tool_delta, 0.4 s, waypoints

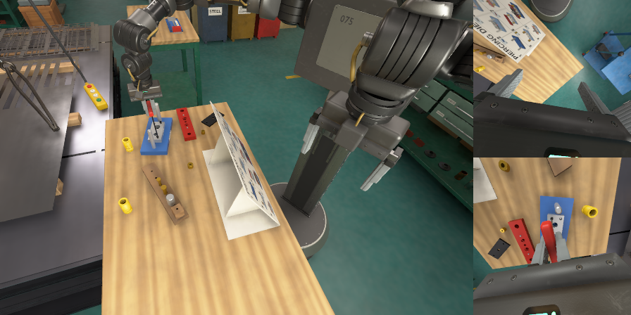R -300 601 740, 0 100 0, -93 0 -36, 15. L 200 317 270, 0 100 0, 75 0 -67, 110. Base. Camera 1635, 5 76 65, 100 -6 0

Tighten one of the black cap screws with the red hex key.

R502500502500500500485 L500500500 B500500500
